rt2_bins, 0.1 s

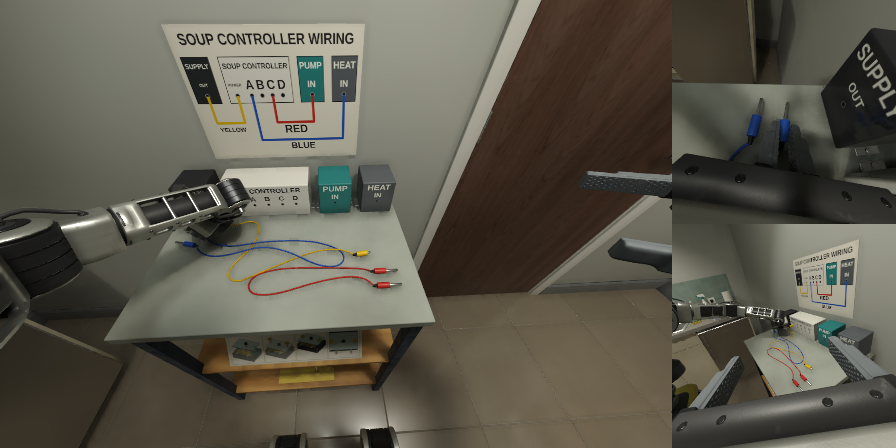R 289 -312 1146, 47 87 -14, 88 -48 3, 110. L 564 347 865, 19 70 -68, 97 -26 0, 13. Base. Camera 122 -4 1306, 71 -4 -70, -5 -100 0

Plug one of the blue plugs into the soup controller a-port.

0 128 128 128 128 128 128 0 126 124 137 126 128 117 255 128 128 128
